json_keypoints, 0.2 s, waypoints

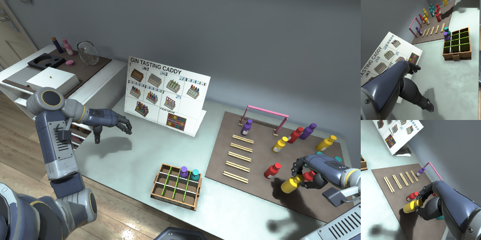R 337 -332 201, 1 0 -100, 97 24 1, 15, tips 15 32 124, 23 63 125, 6 62 125, -10 41 57, -21 40 52. L 428 299 183, 0 0 -100, -50 87 0, 96, tips 15 12 123, 21 -106 124, 4 -106 125, -13 -107 122, -28 -104 102. Base. Camera 109 9 711, 63 8 -78, 12 -99 0
{"right": {"points": [335.8, -332.3, 320.7, 319.3, -336.1, 200.6, 353.8, -327.6, 200.8], "thumb": [15.1, 32.1, 124.2], "index": [23.5, 62.8, 125.3], "middle": [6.3, 62.3, 125.1], "ring": [-10.1, 41.2, 56.9], "little": [-21.2, 40.4, 51.9]}, "left": {"points": [428.0, 299.3, 302.9, 398.8, 349.6, 183.0, 456.6, 249.1, 182.8], "thumb": [15.0, 12.0, 123.1], "index": [21.1, -105.7, 124.2], "middle": [4.0, -106.2, 125.3], "ring": [-12.5, -106.9, 121.5], "little": [-28.2, -104.4, 102.2]}, "base": [0.0, 0.0, 0.000]}

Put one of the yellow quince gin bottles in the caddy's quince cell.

{"right": {"points": [337.6, -321.0, 338.3, 328.2, -323.3, 218.2, 348.3, -318.0, 218.4], "thumb": [15.9, 43.8, 120.6], "index": [22.7, 57.1, 123.5], "middle": [5.6, 57.3, 122.8], "ring": [-10.4, 41.5, 56.5], "little": [-21.0, 41.1, 51.3]}, "left": {"points": [427.7, 299.5, 303.0, 398.6, 349.8, 183.0, 456.4, 249.2, 183.0]}, "base": [-0.1, 0.1, 0.000]}
